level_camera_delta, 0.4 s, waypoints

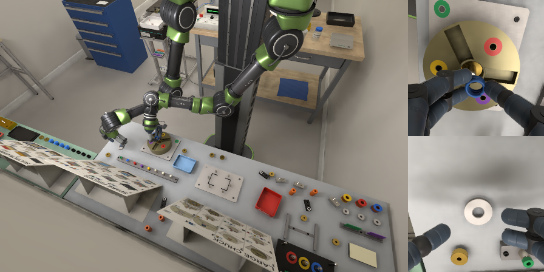R -539 917 616, 0 100 0, 94 0 -34, 50, tips 0 -34 131, 12 33 132, -12 33 132. L -298 861 612, 1 100 0, -33 0 -94, 14, tips 0 17 145, 12 -13 146, -12 -15 147. Base. Camera 1808, -4 81 58, 100 4 0

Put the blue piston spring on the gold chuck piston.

R500500500500500500501t500500500i500500500m500501500 L497501506501501500486t500496499i500502499m500505498 B500500500
